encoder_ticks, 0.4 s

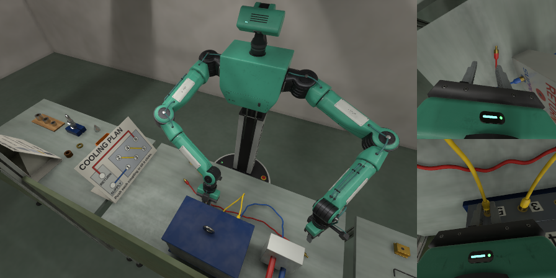R joints 75 13 -112 81 -128 59 -94, 646 -12 69, 39 0 -92, -1 100 -1, 16. L joints 65 65 -88 89 69 -68 84, 589 502 126, 11 13 -99, 82 -58 1, 45. Torso joints 832. Base. Camera 1063 225 1138, -60 -30 -74, -43 90 -2
2904,2197,772,2969,595,2720,976,16,2793,2787,1049,3059,2836,1277,3005,45,832,0,0,2048

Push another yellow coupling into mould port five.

2904,2193,773,2957,601,2715,966,0,2793,2786,1049,3058,2836,1277,3005,45,832,0,0,2048
